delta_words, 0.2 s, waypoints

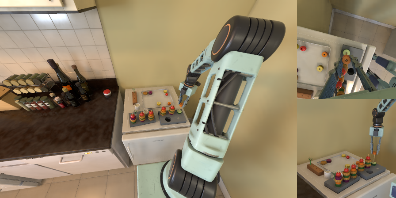R 260 573 511, 0 100 0, 59 0 -80, 29. Base. Camera 718, 0 72 70, 100 0 0

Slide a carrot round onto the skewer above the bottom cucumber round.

R down 27 tipaway 0 close 4 B500500500
